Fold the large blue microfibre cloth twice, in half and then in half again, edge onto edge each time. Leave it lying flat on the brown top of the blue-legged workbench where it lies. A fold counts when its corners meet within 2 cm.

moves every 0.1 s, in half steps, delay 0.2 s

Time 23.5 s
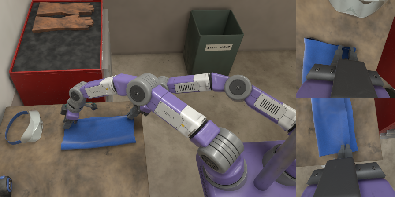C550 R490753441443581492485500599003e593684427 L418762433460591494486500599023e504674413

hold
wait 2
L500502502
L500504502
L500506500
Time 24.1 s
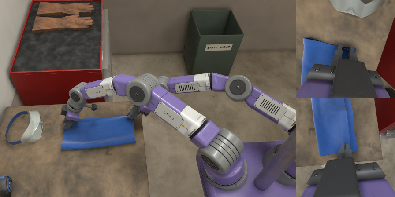C550 R490753441442581492485500599003e593684427 L418762433460591494486500599023e504674413

L500504500500500500492
L500504500
L500506500
hold
L500506500500500500492
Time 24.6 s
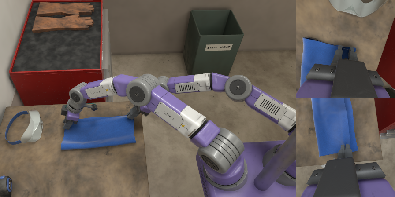C550 R490753441442581492485500599003e593684427 L418762433460591494486500599023e504674413

L500506500500500500493
hold
L500506500500500498497
L500508500
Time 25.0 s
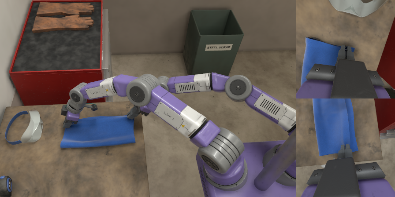C550 R490753441442581492485500599003e593684427 L418762433459591494486500599008e504674413

L500508498500500500497
hold
hold
hold
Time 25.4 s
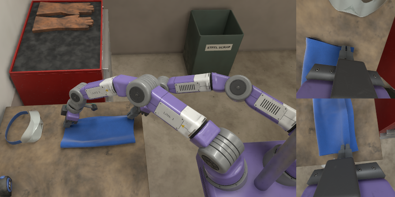C550 R490753441442581492485500599003e593684427 L418762433459591495486499599004e504674413

hold
L500492500
L500482500498498498500
L500474500
L500468500
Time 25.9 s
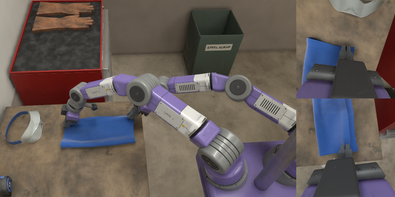C550 R490753441443581492485500599003e593684427 L418761433460592494485500599003e504673413

L500470502
L498480504
L498490504
hold
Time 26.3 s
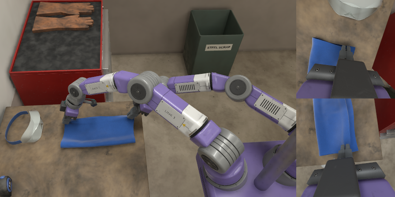C550 R490753441442581492485500599003e593684427 L418755434460592494485500599003e505670412

hold
hold
R498498508 L498498506
R494496516 L496496510
R494502514 L496502510
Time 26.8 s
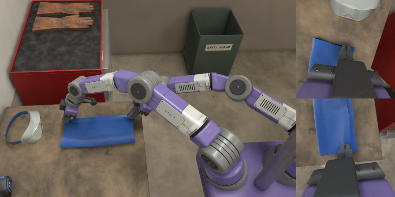C550 R490753441443581492485500599003e593685426 L418754434460592494485500599003e505670412

R496510512 L496510508
R498520508 L498520506
R500528502 L498526502
R500526500 L498524500
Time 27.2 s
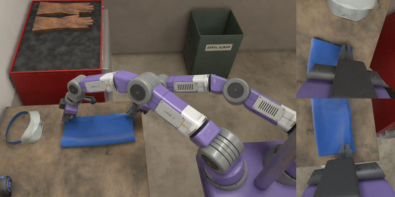C550 R489754445443581491485500599003e591689425 L417755436460592494485500599003e504674413

R500518500500500500515 L500516500500500500515
R500508500
hold
L500502500
